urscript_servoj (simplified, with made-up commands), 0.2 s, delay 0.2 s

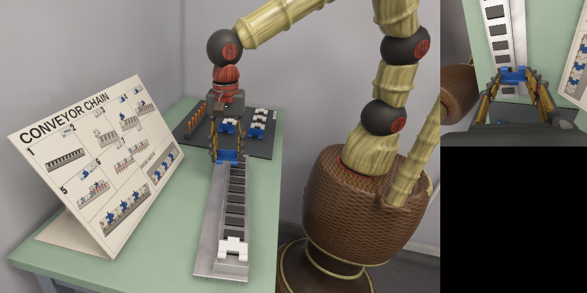R joints -36 8 24 89 2 64 116, 463 322 107, -10 -3 -99, 98 16 -10, 57. Torso joints 107. Camera 310 915 485, 24 -83 -51, -95 -32 6
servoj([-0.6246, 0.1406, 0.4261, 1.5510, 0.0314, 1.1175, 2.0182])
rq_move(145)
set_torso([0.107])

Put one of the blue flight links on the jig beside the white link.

servoj([-0.8029, 0.2745, 0.3772, 1.4028, 0.0872, 1.2091, 2.1423])
rq_move(171)
